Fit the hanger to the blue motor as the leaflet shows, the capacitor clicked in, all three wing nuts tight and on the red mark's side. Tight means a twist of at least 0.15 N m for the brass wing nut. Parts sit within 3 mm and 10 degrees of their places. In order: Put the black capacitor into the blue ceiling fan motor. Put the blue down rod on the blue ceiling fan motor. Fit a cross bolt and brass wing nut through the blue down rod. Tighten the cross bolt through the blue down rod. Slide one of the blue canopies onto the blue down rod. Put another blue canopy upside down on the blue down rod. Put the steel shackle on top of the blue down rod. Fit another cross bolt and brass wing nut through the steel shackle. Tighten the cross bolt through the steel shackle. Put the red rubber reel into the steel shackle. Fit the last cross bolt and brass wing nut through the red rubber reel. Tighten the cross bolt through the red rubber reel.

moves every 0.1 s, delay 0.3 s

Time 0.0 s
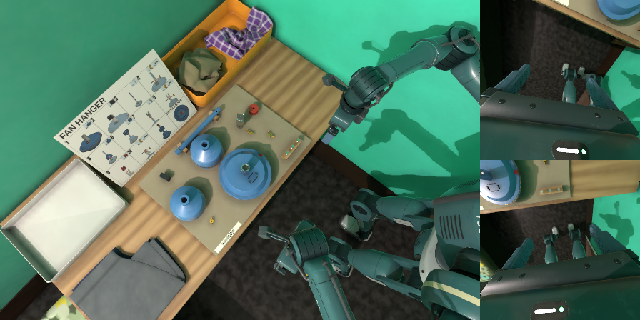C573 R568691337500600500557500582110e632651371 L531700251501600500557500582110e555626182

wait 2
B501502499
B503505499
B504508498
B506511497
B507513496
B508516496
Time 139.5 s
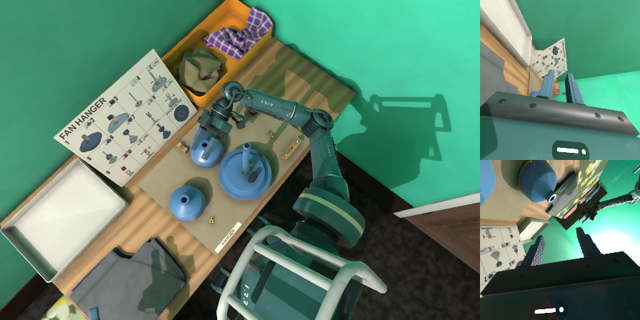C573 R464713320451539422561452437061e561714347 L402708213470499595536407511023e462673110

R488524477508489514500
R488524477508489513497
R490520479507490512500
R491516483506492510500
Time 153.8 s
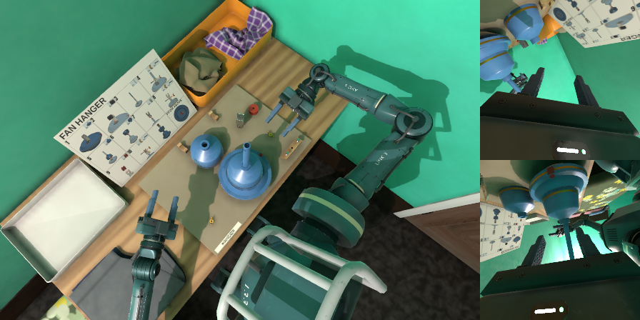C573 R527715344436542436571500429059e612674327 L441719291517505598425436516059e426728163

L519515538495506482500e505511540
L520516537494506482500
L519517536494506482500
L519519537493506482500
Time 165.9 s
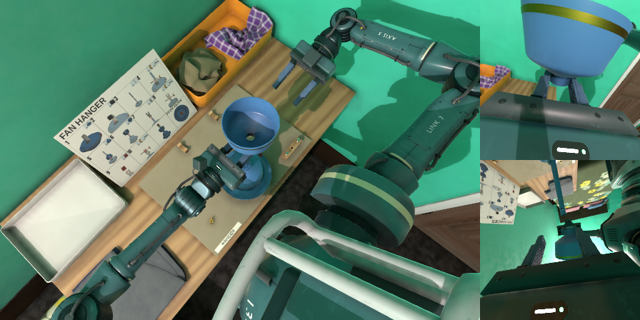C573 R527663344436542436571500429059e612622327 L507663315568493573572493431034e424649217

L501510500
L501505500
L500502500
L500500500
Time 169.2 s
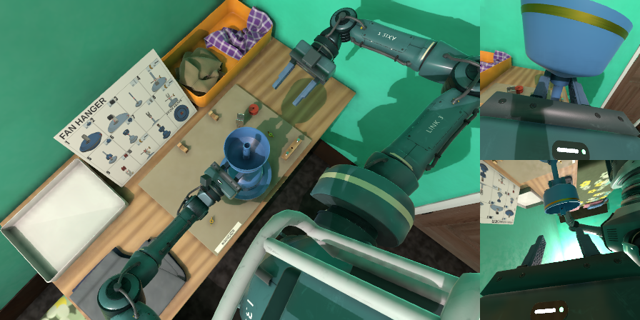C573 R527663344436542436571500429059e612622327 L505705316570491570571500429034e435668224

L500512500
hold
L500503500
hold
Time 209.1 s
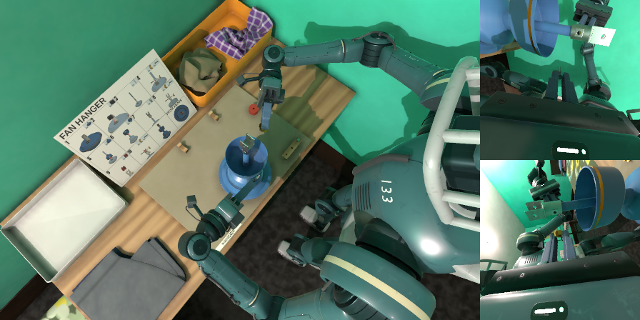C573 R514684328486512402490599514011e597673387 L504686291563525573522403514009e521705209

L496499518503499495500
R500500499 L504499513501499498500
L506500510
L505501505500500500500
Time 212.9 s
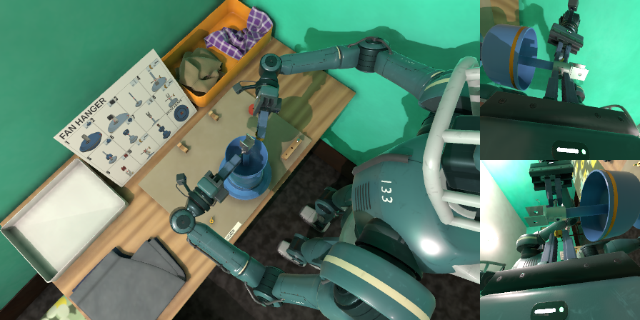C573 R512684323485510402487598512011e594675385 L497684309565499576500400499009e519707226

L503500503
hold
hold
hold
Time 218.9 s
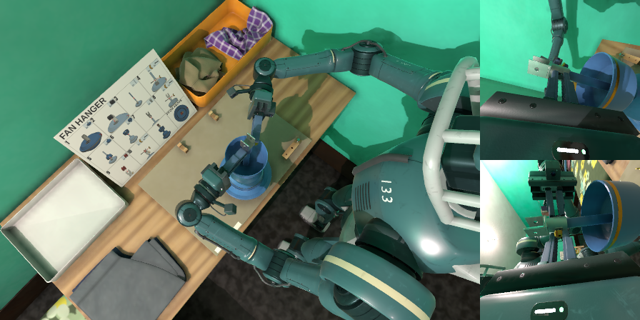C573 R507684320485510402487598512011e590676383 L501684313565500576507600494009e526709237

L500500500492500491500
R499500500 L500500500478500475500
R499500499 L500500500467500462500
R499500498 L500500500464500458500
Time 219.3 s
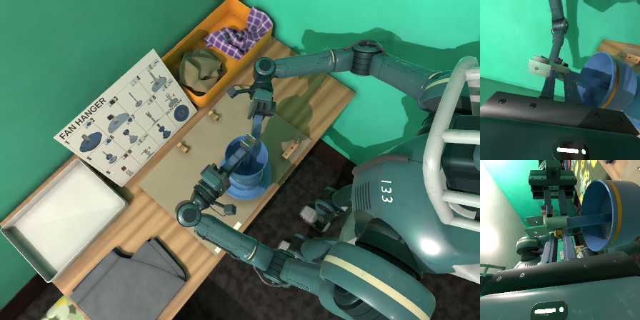C573 R508684320486510401487598512011e590676383 L500684312565499576507600495018e526709237

R499500498 L500500500464500458500
R499500499 L500500500463500457500
R499500499 L500500500464500457500
L500500499464500458500
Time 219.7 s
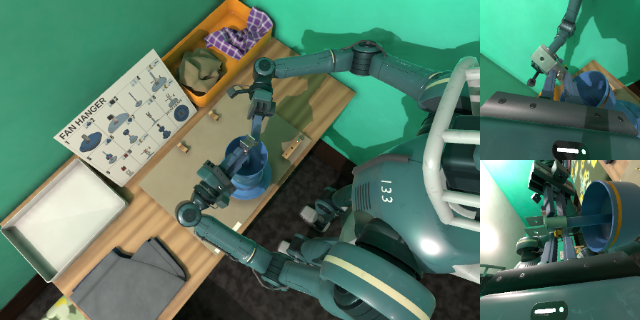C573 R507684320486510402487598512011e589676383 L500684313565499576549577459018e525709234

L500500499464501457500
L500500500464501458500
L500500501464500458500
L500500500464500458500e496498493
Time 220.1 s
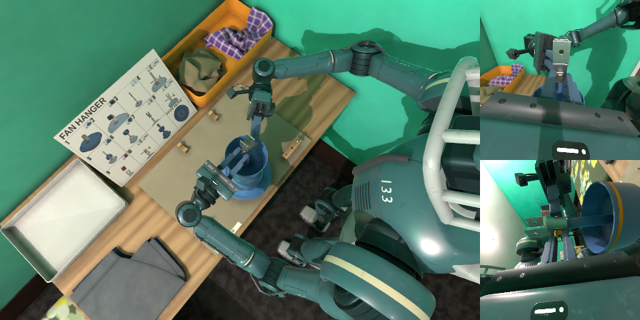C573 R507684319486510401487598512011e589676382 L500684312564500577576507436018e523708231

L500500499464500458500
L500500500463500457500
L500500500463500457500
L499500500464500458500
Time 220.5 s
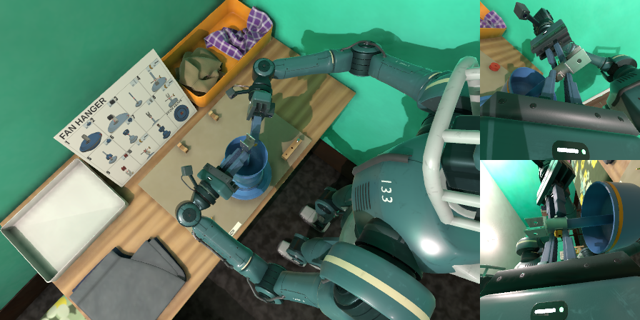C573 R507684319486510401487598512011e589676382 L500684312565499576556433452018e520707227

L500500500465500458500
L500500500464500457500
L500500500464500457500
L500500500464500458500
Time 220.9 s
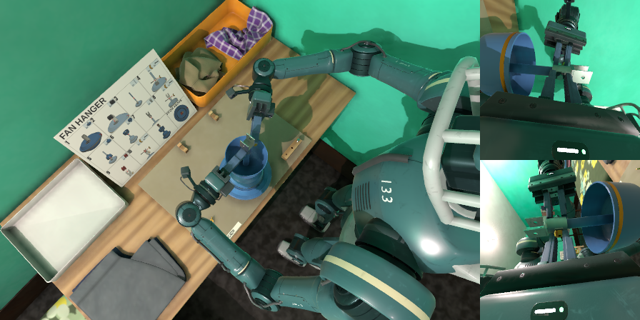C573 R507684319486510401487598512011e589676382 L500684312565500576502400498018e517706223

L500500500464500458500
L499500499464500457500
L500500499465500458500
L500500500464500457500
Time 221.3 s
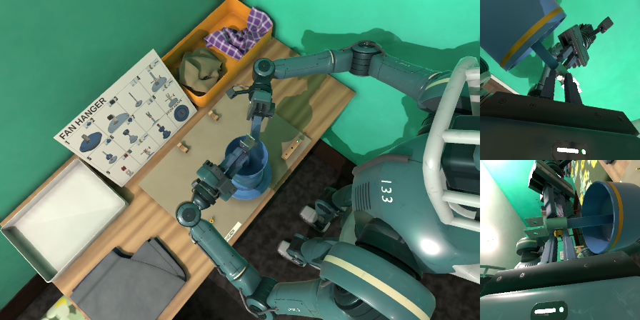C573 R507684319486510402487598512011e589676382 L500684313565499576452422540018e514703218

L500500500464500458500
L499500500463500458500
L500500500472500467500
L500500500486500483500
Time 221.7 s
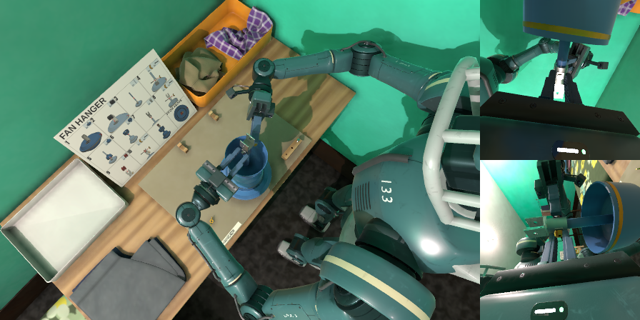C573 R507684319486510402487598512011e589676382 L500684312565499576424501565018e510700213

hold
hold
L500500500500500500482
hold
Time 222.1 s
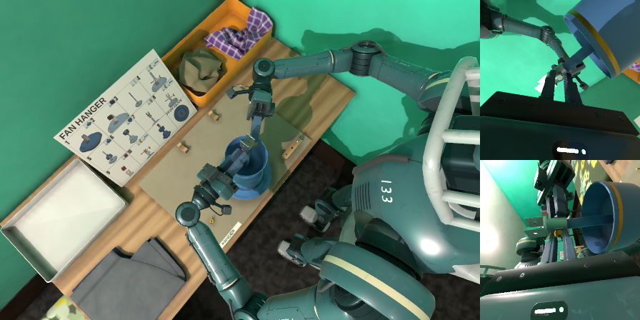C573 R507684319486510402487598512011e589676382 L500684312565500576438557553018e507696210

hold
hold
hold
hold
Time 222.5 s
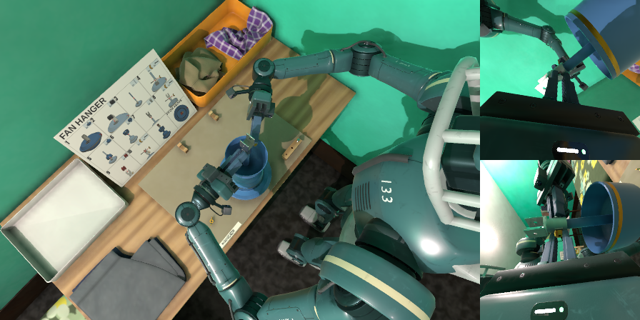C573 R507684319486510402487598512011e589676382 L500684312565500576438558553010e507696210

L500500500508500509500
L500500500522500526500
L500500500532500538500
L500500500536500542500
L500500500536500542500
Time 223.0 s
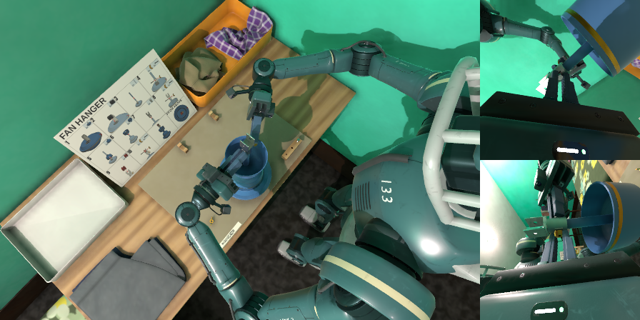C573 R507684319486510402487598512011e589676382 L500684312565499576433547557009e507696210

L500500500537500543500
L500500500537500542500
L500500500537500542500
L500500500536500543500
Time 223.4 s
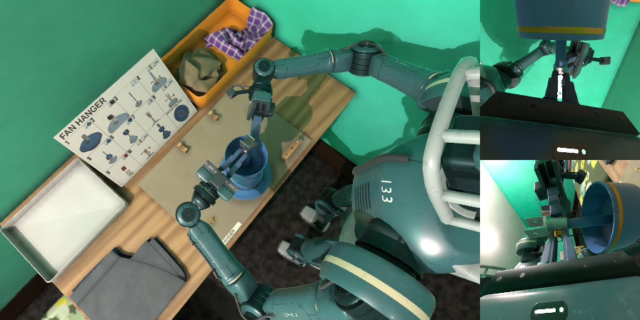C573 R507684319485510402487598512011e589676382 L500684312565500576425480563009e511701215

R500499500499499500500 L500500500536500543500
L500500500537500543500
L500500500537500543500
L500500500537500543500
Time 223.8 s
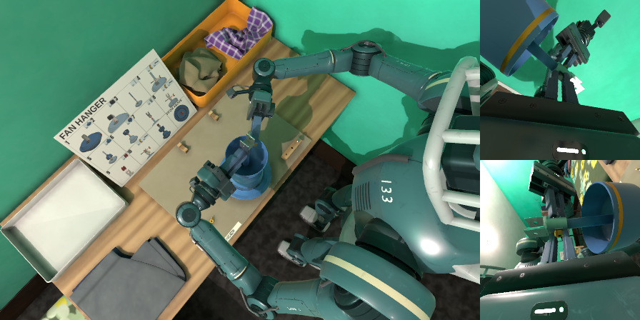C573 R507684319486510402487598512011e589676382 L500684312565500576466410529009e515704219

L500500500536500543500
R500500500 L500500500537500543500
L500500500536500542500
L500500500536500542500
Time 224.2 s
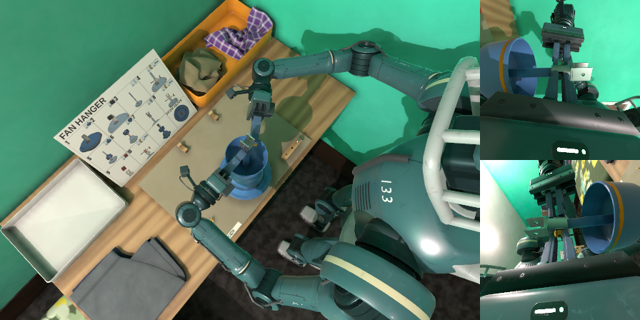C573 R507684319486509401487599511011e589676382 L500684312565499576526406477009e519706224

L500500500537500543500
L500500500537500543500
L500500500537500543500
L500500500537500543500
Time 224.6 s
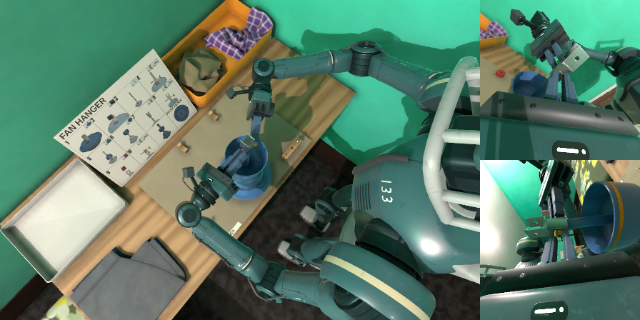C573 R507684319486509401487599511011e589676382 L500684312565500576570460441009e521708228

L500500500537500543500
L500500500537500543500
L500500500537500543500
L500500500537500542500e506501511
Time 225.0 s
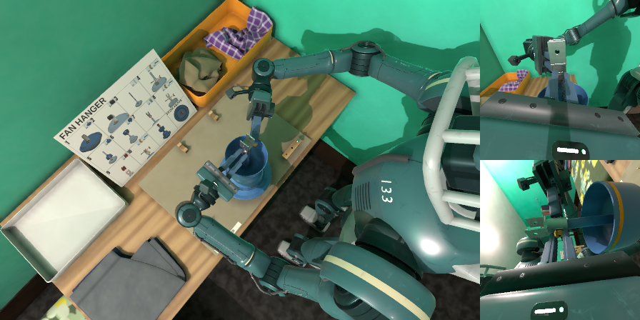C573 R507684319486509401487599511011e589676382 L500684312565499576573530439009e523709232

L500500500536500542500
L500500500529500534500
L500500500515500517500
hold
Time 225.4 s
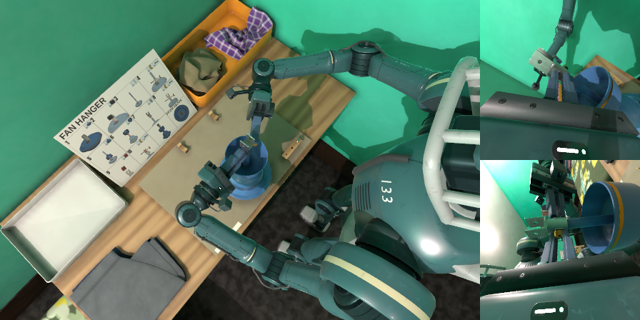C573 R507684319486509401487599511011e589676382 L500684312565499576527594478009e525709235

hold
L500500500500500500514
L500500500500500500509
hold
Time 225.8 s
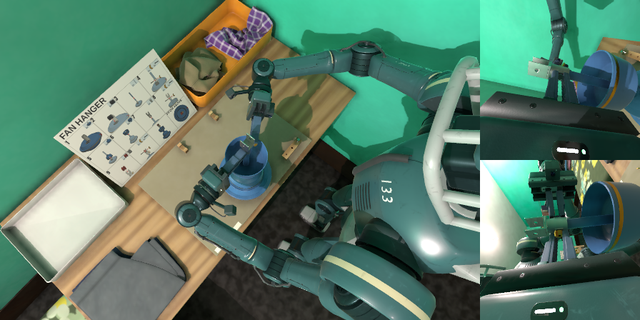C573 R507684319486509401487599511011e589676382 L500684312565499576504600497009e526709237

hold
L500500500498500497500
L500500500486500483500
L500500500472500468500
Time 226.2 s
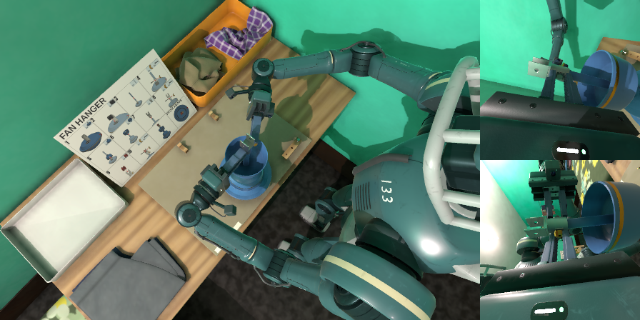C573 R507684319486509401487599511011e589676382 L500684312565499576504600497018e526709237

L500500500465500459500
L500500500464500458500
L500500500464501458500
L500500500464501458500
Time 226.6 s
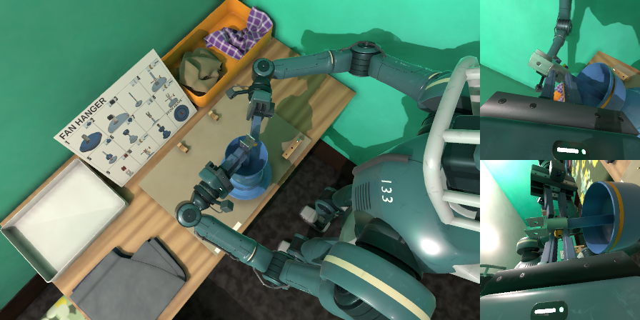C573 R507684319486509401487599511011e589676382 L500684312565500576534590472018e525709236

L500500500463500457500
L500500500463500457500e498499494
L500500500464500458500
L500500500464500458500
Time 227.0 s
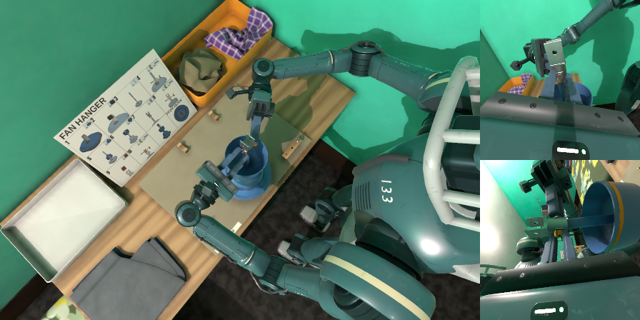C573 R507684319486509401487599511011e589676382 L500684312565499576572531438018e523708232

L500500500463500457500
L500500500464500457500
L500500500464501458500
L500500499464501458500
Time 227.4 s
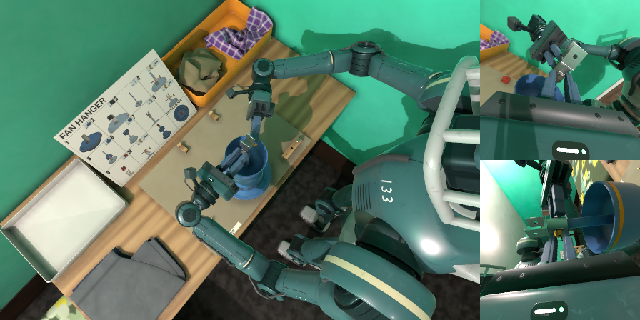C573 R507684319486509401487599511011e589676382 L500684312565500576567452443018e522708229

L500499499464500457500
L500500500464500457500
L500500500464500458500
L500500500464500458500
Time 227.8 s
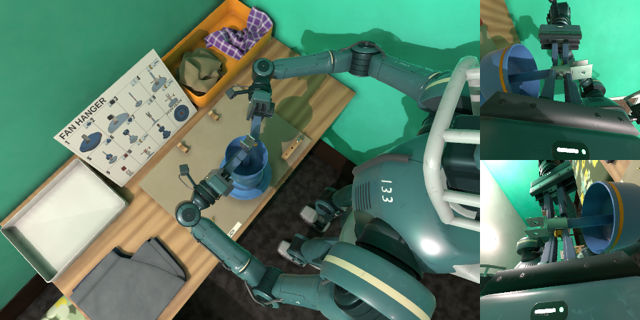C573 R507684319486509401487599511011e589676382 L500684312565499576520404482018e519706225

L500500500464500458500
L500500500464500457500
L499500500464500458500e493495492
L499500500464500458500
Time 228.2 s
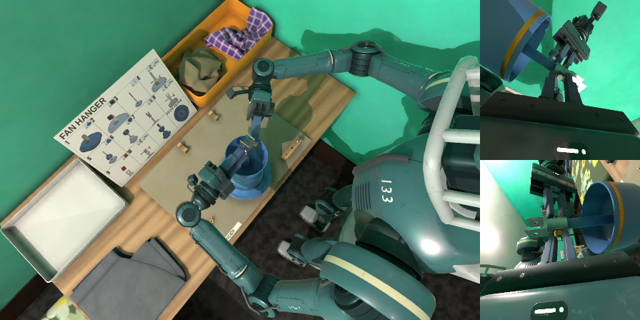C573 R507684319486509401487599511011e589676382 L500684312565499576468409527018e516704220

L500500500464500458500
L500500500463500457500
L500500499464500457500
L500500499467500461500
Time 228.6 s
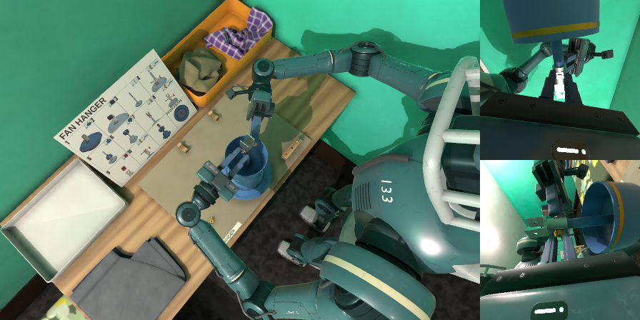C573 R507684319486509401487599511011e589676382 L500684313565499576426477563018e513702217

L500500500478500474500
hold
hold
L500500500500500500482
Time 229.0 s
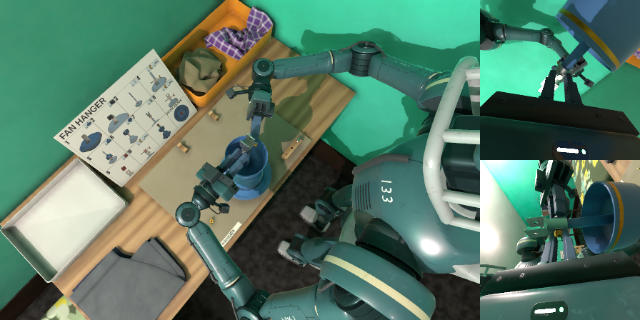C573 R507684319486509401487599511011e589676382 L500684312565500576434550556018e509698212

hold
hold
hold
L500500500503500503500
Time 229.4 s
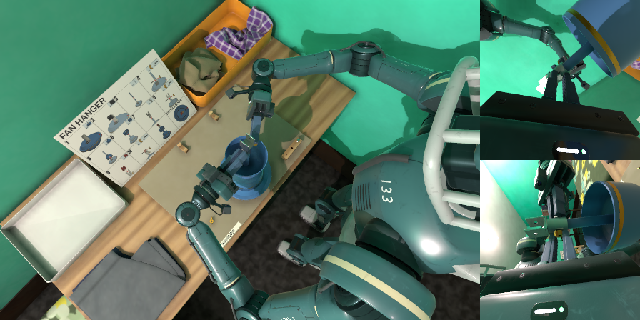C573 R507684319486509401487599511011e589676382 L500684312565499576436554555010e508697211

L500500500515500517500
L500500500528500533500
L500500500534500541500
L500500500536500542500
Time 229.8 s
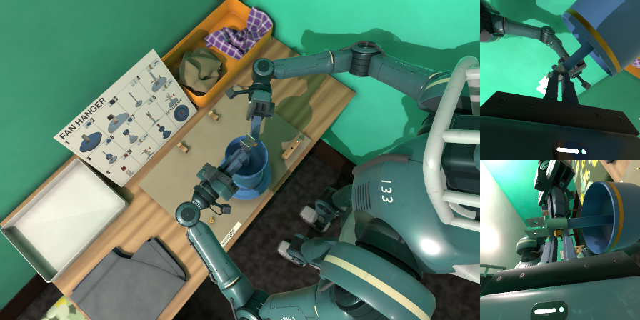C573 R507684319486509401487599511011e589676382 L500684312565499576435553555009e508697211

L500500500536500541500
L500500500537500542500
R500500500 L500500500536500542500
L500500500536500542500
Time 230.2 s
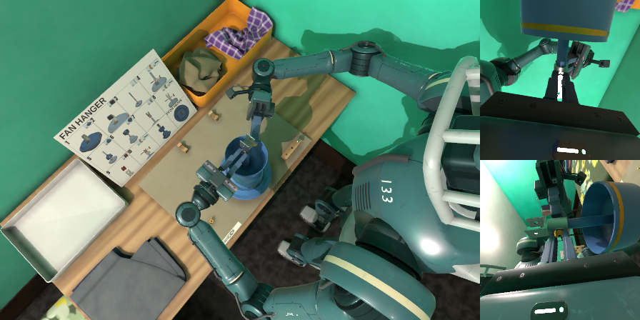C573 R507684319486509401487599511011e589676382 L500684312565500576426477563009e512701215

L500500500536500542500
L500500500536500542500
L500500500537500543500
L500500500537500543500
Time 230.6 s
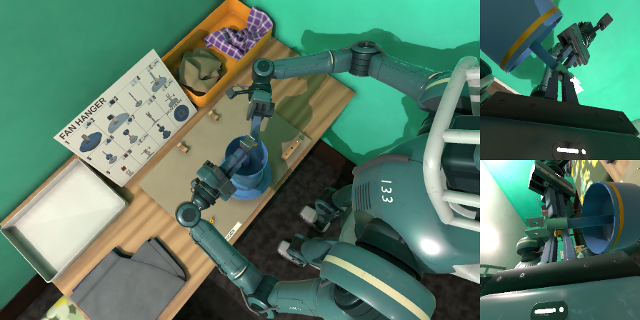C573 R507684319486509401487599511011e589676382 L500684312565500576461414533009e516704220

L500500500537500542500
L500500500536500542500
L500500500536500542500
L500500500536500542500
